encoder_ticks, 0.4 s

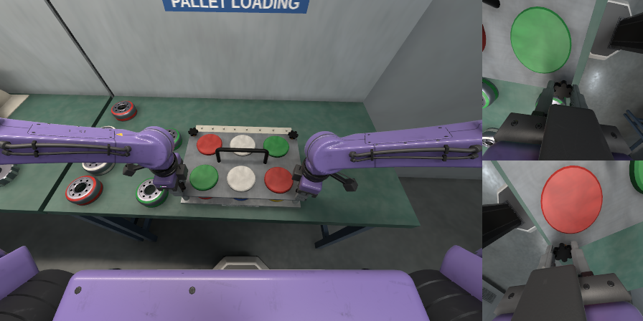R joints 132 50 39 136 -63 -72 20, 353 -186 108, 0 -1 -100, 95 -31 0, 34. L joints 133 50 37 133 -62 -71 -3, 367 196 109, 0 0 -100, -100 2 0, 34. Torso joints 804. Base. Head 0 57. Camera 119 1 647, 54 0 -84, 0 -100 0
3545,2615,2493,3591,1334,1229,2279,34,3562,2615,2472,3565,1348,1240,2014,34,804,0,0,2048,2048,2699

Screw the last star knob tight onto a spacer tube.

3620,2543,2401,3589,1345,1338,2919,21,3477,2669,2561,3560,1340,1156,1383,21,803,0,0,2048,2049,2699
